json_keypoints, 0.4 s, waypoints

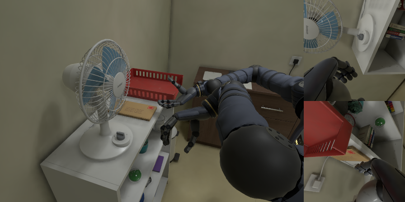R 618 -205 436, 89 26 39, 28 37 -89, 96, tips 15 -12 123, 21 106 124, 4 106 125, -13 107 122, -28 104 102. L 490 117 440, 13 61 -78, -99 9 -9, 48, tips 14 -15 124, 21 -78 125, 4 -79 125, -12 -79 122, -27 -81 109. Camera 426 536 855, 28 -80 -53, -94 -33 0
{"right": {"points": [511.9, -236.2, 390.0, 601.9, -226.8, 487.8, 634.3, -183.8, 385.0], "thumb": [15.0, -12.1, 123.0], "index": [21.1, 105.7, 124.2], "middle": [4.0, 106.3, 125.3], "ring": [-12.5, 106.7, 121.6], "little": [-28.1, 104.4, 102.2]}, "left": {"points": [474.9, 44.1, 534.2, 456.2, 120.4, 437.4, 523.7, 114.2, 443.4], "thumb": [14.4, -15.2, 124.2], "index": [20.8, -77.8, 125.5], "middle": [4.4, -78.6, 125.2], "ring": [-12.3, -78.6, 121.7], "little": [-27.4, -80.8, 109.0]}}

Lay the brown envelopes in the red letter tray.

{"right": {"points": [578.0, -193.4, 433.9, 698.1, -240.1, 468.1, 695.9, -168.4, 377.0], "thumb": [14.9, -12.0, 123.1], "index": [21.1, 105.6, 124.2]}, "left": {"points": [474.6, 45.0, 534.3, 455.9, 121.2, 437.4, 523.3, 115.0, 443.3], "thumb": [14.5, -15.0, 124.2], "index": [20.8, -78.0, 125.5], "ring": [-12.2, -78.7, 121.7], "little": [-27.3, -80.8, 108.7]}}
